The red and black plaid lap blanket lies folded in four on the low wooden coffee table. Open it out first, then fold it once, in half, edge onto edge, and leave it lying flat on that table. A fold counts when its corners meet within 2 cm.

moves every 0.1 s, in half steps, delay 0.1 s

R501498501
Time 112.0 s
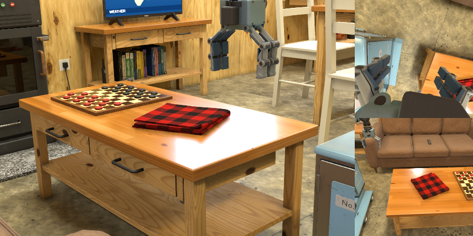C516 R533546500500600500435500576120

R495500532500518500500
R489504580500548500500
R480506620499572501500
R480506631500578500500
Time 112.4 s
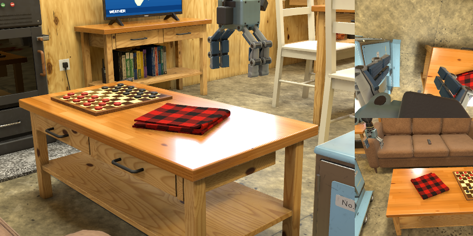C516 R530547517500600500465500594120

R480508631500578500500
R478510630500578500500
R478514630500580500500
R478518630501578499500
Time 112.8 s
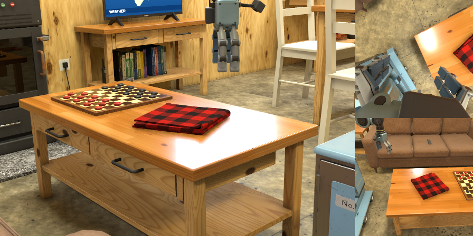C516 R526549542500600499519501598120

R480522631501578499500
R478522630501578499500
R478524630501578499500
R478528630503578500500
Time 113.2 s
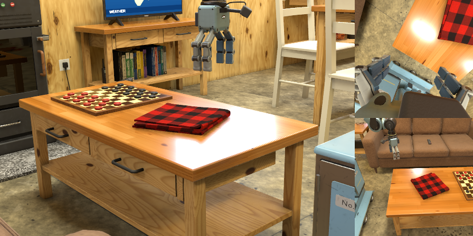C516 R522553564500600499562501579120

R480532631503578500500
R478534630501578501500
R478538630500578500500
R478540630501578501500
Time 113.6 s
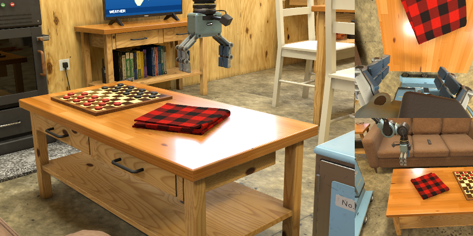C516 R517560590500600499594500535120

R478542630503578500500
R477544628503578500500
R475548627500578500500
R478550627501576501500
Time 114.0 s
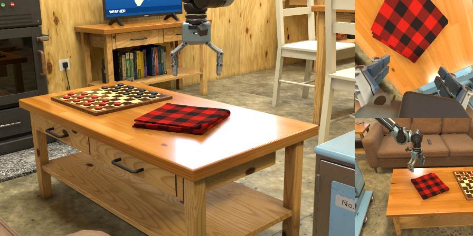C516 R512570619500600499597499475120

R478552627501576501500
R478552627503576500500
R484540596503558500500
R492520549503528500500
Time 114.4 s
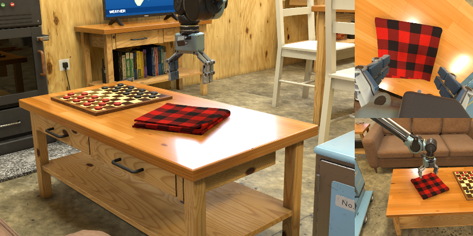C516 R508579640500600499576499435120

R497504511
R499500501501500501500
hold
hold
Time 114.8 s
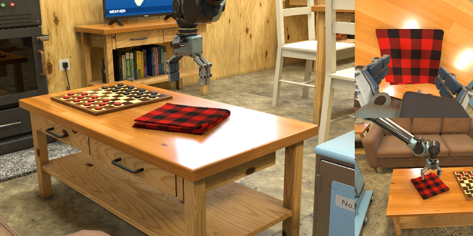C516 R508579640500600500576500435120

R490540493
R480580488
R472606485
R476600487
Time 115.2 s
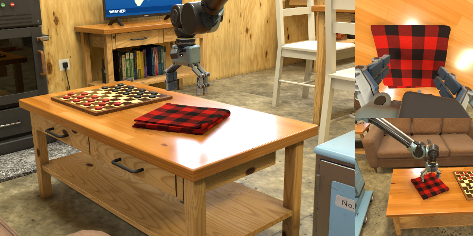C516 R504595638500600500576500435120

R483594488
R492580494
R496558499
R499534501
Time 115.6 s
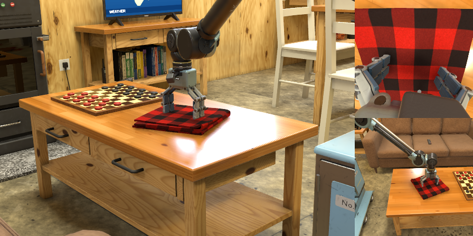C516 R502609637500600500576500435120

R500516500
hold
hold
R507512499500476500500
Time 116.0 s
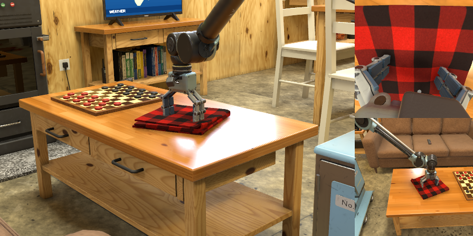C516 R502609637500600500576500435120

R514510497501452501500
R520508495501438501500
R523506495500436500500
R526506495499434499500
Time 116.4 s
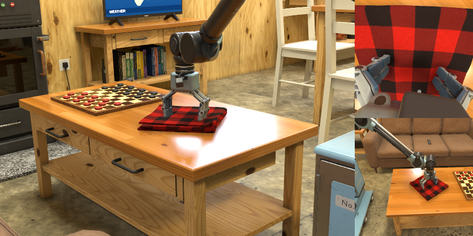C516 R505609636499600500596501471120

R530504493499434499500
R533504493499436499500
R537506492500436500500
R538506491501436499500
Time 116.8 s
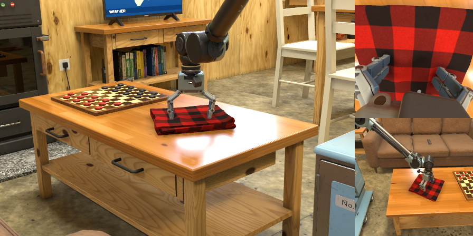C516 R511609635499600500600501509120

R540506489500436497500
R543504489500436497500
R547506491499436499500
R550506488500436497500
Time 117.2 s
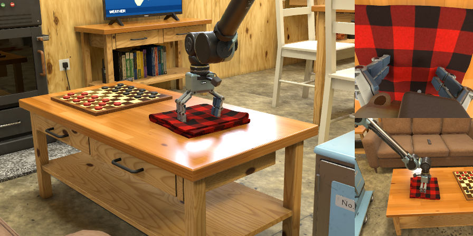C516 R518609632499600500587501550120

R550506488500436497500
R553504488501436499500
R555506488501436499500
R557506487500436497500
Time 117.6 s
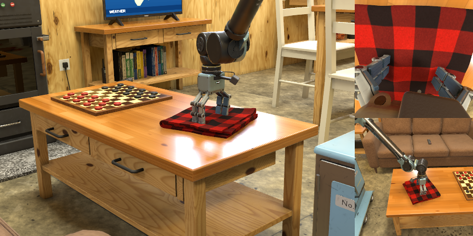C516 R529609630499600500553500585120

R555506485500436497500
R560506487501436499500
R561506485501436499500
R562506487501438499500
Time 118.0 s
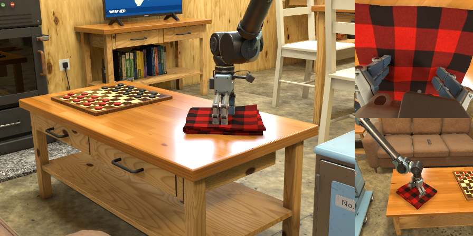C516 R539609627499600500518500598120

R562506487501438499500
R567506485501436499500
R567506483501436499500
R568506484500438497500
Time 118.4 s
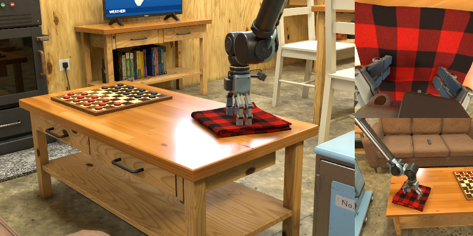C516 R552609624499600501469499595120

R562506484499442499500
R543506489499460499500
hold
hold
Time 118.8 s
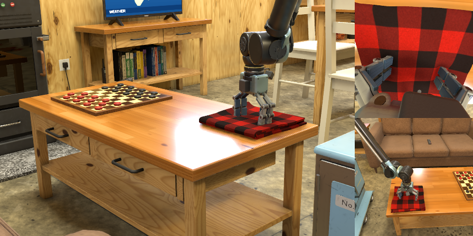C516 R559609622499600501449499586120

hold
R504506499
R504484501499502499496
R507448504499506499500
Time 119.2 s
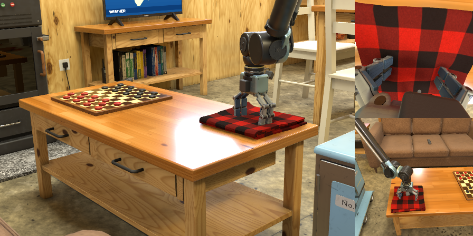C516 R559608622500600501449499586119

R513428513497524500490
R522436523499550501490
R528454534500570500473
R531462537500578500500
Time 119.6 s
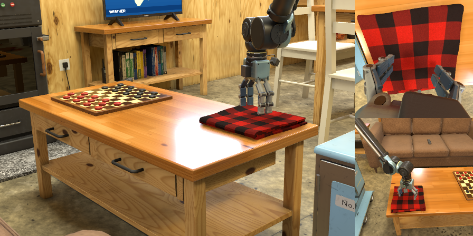C516 R563595627500600500484500599086

R529464539500578500470
R531466537500578500500
R531466537500578500478
R531464537500578500500
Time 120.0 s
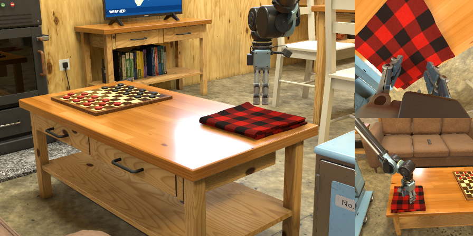C516 R569588635500600500537500593050

R529464536500578500477
R529464536500578500500
R524472530500560500500
R512486516500532500500
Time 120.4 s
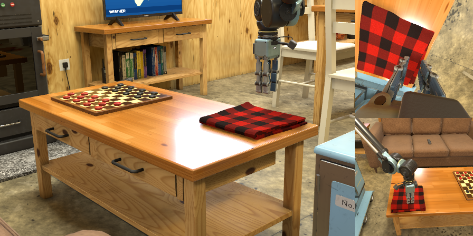C516 R574582641500600500575500566033

hold
hold
R501500501
hold
hold
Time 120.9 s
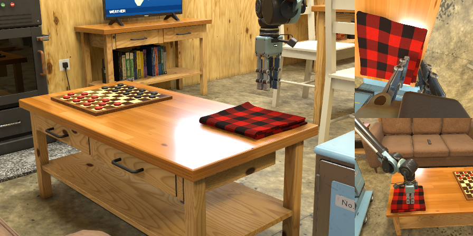C516 R574582641500600500576500565033

hold
R501500501
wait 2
R506544492
R512588483500498500500
R510606485
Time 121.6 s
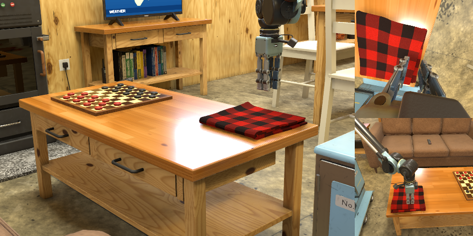C516 R574587640500600500576500565033

R507590490
R503564497
R501538499
R500516500
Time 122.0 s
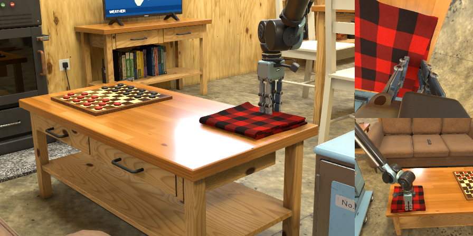C516 R576603638500600500575500566032

hold
hold
hold
R501504501
